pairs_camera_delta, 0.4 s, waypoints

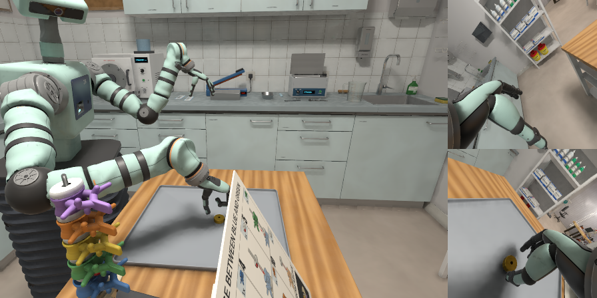R -13 166 693, 1 93 37, 100 -4 7, 30, tips 12 10 105, 13 69 106, 5 37 62. L -100 -247 1146, 1 93 37, -98 8 -17, 81, tips 13 10 103, 18 -89 104, 3 -90 105. Base. Camera 1305, -1 -93 -37

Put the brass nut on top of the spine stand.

R: position x=+1 y=+5 z=+2 grip=-4 thumb thumb_x=+0 thumb_y=+1 thumb_z=+0 index index_x=+0 index_y=-1 index_z=+0 middle middle_x=+0 middle_y=-1 middle_z=+0 | L: position x=+0 y=+0 z=+0 | base forward=+0 left=+0 turn_left=+0.0
